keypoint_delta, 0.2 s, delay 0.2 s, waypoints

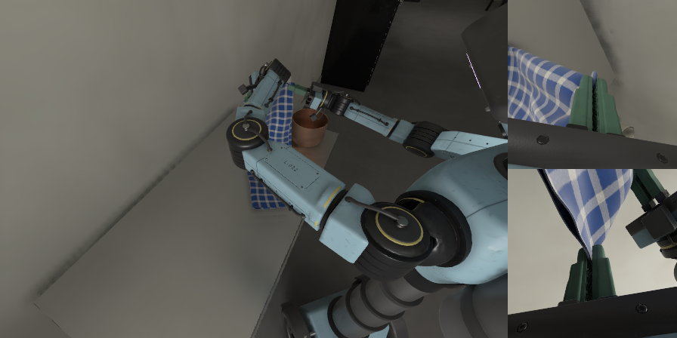R 140 426 833, -94 -24 25, -26 2 -96, 3. L -26 462 799, -44 72 53, -13 -64 75, 3. Camera 743, -1 73 68, 100 1 0

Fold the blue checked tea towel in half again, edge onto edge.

R502504487501500498503500506 L504504494499503494498497501
